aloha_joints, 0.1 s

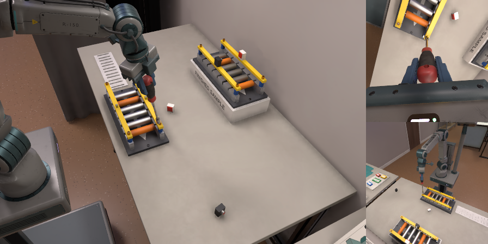R joints 39 3 34 102 3 65 -127, 503 -29 285, 19 6 -98, 84 51 19, 31. Torso joints 479. Base. Camera 313 -698 843, 29 63 -72, 91 -41 1
[0.681, 0.057, 0.600, 1.781, 0.053, 1.133, -2.215, 0.29, 0.479, 0.000, 0.000, 0.000]

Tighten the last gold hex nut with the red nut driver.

[0.678, 0.064, 0.601, 1.786, 0.049, 1.121, -2.210, 0.20, 0.479, 0.000, 0.000, 0.000]
